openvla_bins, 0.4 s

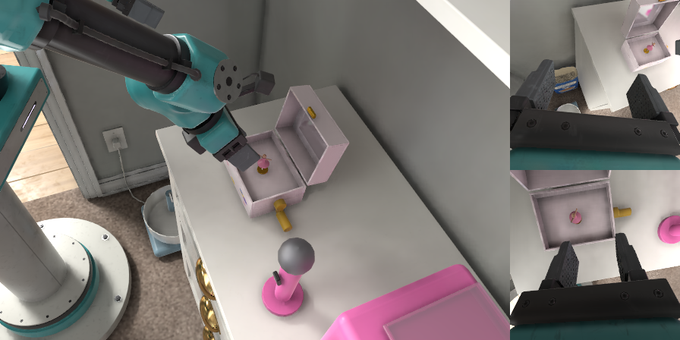R -24 -36 692, 49 44 75, 39 66 -64, 50. L -174 -311 769, 83 37 42, -6 81 -59, 94. Camera 694, 7 -59 -81

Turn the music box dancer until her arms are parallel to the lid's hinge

142 128 162 148 122 154 134 128 128 128 128 128 128 255
